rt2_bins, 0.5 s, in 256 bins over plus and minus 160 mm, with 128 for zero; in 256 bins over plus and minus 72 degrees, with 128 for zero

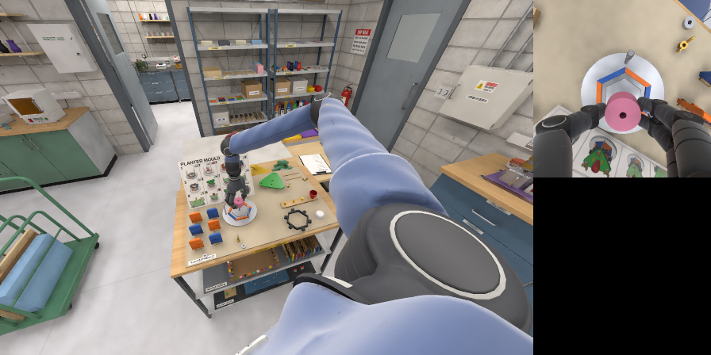R 748 -401 972, -1 0 -100, -13 99 1, 46, tips 0 -35 176, 15 33 178, -15 33 178. Base. Camera 121 -65 1751, 57 -50 -65, -66 -75 0

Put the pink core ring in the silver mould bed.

0 128 129 115 128 127 128 203 128 128 128 128 128 128 128 128 128 128 128 128
